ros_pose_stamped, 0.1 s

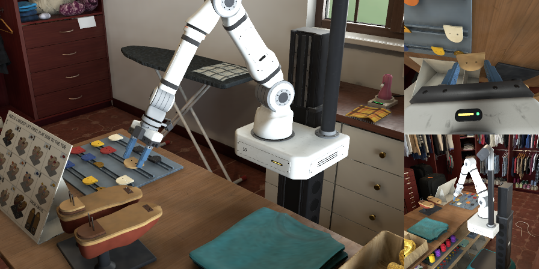R 580 -168 127, 51 -12 -85, -9 98 -19, 57. Base. Camera 1305 980 806, -61 -68 -41, -74 68 -2
pose: {position: {x: 0.5797, y: -0.1677, z: 0.1269}, orientation: {x: -0.068, y: 0.960, z: -0.080, w: 0.259}}
gripper: {position: 0.0566}
base: {forward: 0.0000, left: 0.0000, turn_left: 0.000}

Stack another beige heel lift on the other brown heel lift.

pose: {position: {x: 0.6263, y: -0.1287, z: 0.1515}, orientation: {x: -0.073, y: 0.955, z: -0.117, w: 0.261}}
gripper: {position: 0.0471}
